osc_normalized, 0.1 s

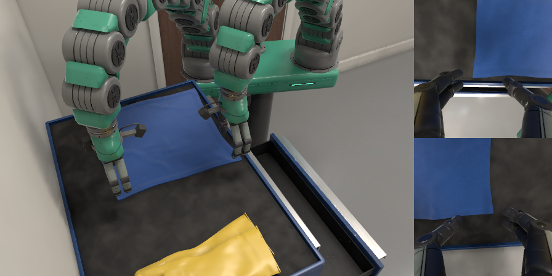R 666 -482 1026, 0 0 -100, 96 28 0, 71, tips 0 -45 146, 12 44 146, -12 44 146. L 590 -206 1024, 0 0 -100, -96 -28 0, 71, tips 0 45 146, 12 -43 147, -12 -43 147. Camera 1219 -329 1689, -69 7 -72, 12 99 -2

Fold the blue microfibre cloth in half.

[-0.015, 0.002, -0.043, 0.000, 0.000, 0.000, -0.02, 0.000, 0.040, 0.000, 0.000, -0.031, 0.000, 0.000, -0.031, 0.000, -0.008, -0.009, -0.039, 0.000, 0.000, 0.000, -0.01, 0.000, -0.031, 0.000, 0.000, 0.031, 0.000, 0.000, 0.031, 0.000]
